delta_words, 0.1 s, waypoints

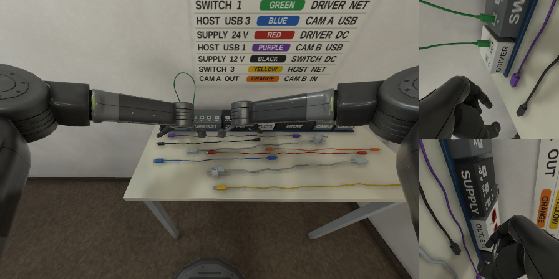R 211 387 466, 69 72 7, -10 0 99, 14, tips 15 26 124, 15 67 125, 6 43 75, -10 40 66, -21 39 59. L -207 388 444, -70 72 -1, 2 0 -100, 14, tips 15 -26 124, 15 -67 125, 7 -43 74, -10 -40 66, -22 -39 60. Base. Head 0 35. Camera 468, 0 70 71, 100 0 0

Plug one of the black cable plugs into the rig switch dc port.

R right 2 down 36 away 2 tipaway 1 ccw 1 tipright 6 close 1t500500499i500500500m500500500l500500500 L left 2 down 34 away 2 tipleft 7 open 1t500500500i501500500m500500500r500500499l500500500 B500500500 E500498
